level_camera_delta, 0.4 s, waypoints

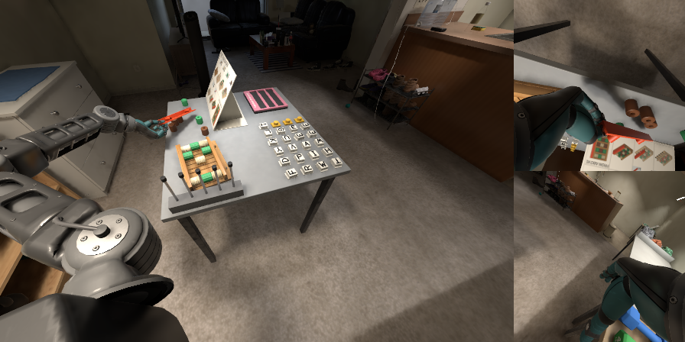R 409 392 -280, 0 100 0, 89 0 45, 96, tips 15 -12 123, 21 106 124, 4 106 125, -13 107 122. L -435 457 693, 43 9 90, -32 -91 25, 0, tips 16 -38 124, 23 -51 125, 9 -52 124, -11 -43 55. Base. Head 63 49. Camera 555, 0 75 66, 100 0 0

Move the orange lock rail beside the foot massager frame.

R500500500 L506467510503503516500t508464481i495521489m496513492r500500500 B500500500 E499500
